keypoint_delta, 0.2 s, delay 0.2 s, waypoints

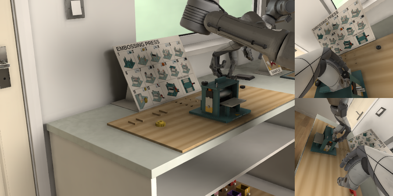R 459 324 1646, 0 100 -1, -97 0 -25, 28, tips 15 29 134, 26 73 135, 7 73 135, -11 43 71. L 299 367 1517, 2 100 1, 89 -1 -46, 21, tips 15 -31 134, 26 -67 136, 6 -69 135, -11 -43 71. Base. Camera 1281, -1 29 96, 100 3 0

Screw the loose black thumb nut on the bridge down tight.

R499500499505499502496500499t500500500i500500500m500500500r500500499 L501499501494501502500500495t500498500i500502500m500500499r500500500 B500500500
